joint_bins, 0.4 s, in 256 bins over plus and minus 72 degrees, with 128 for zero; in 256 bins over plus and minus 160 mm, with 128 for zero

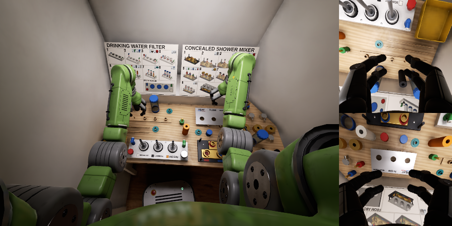R joints 18 -1 58 58 114 155 8, 511 -341 216, 0 0 -100, 4 100 0, 53, tips 19 -34 134, 18 34 133, -18 34 133, -18 -35 134. L joints -9 -4 64 49 121 148 37, 514 124 192, -6 0 -100, 4 100 0, 41, tips 19 29 147, 18 -28 146, -18 -28 147, -18 28 146. Torso joints 832. Base. Camera 101 -9 843, 51 -6 -86, -12 -99 0

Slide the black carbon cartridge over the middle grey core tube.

128 128 128 128 128 128 128 106 128 128 128 128 128 128 128 128 128 128 128 128 131 144 108 130 133 123 158 83 128 128 128 128 128 128 128 128 128 128 128 128 128 128 128 128
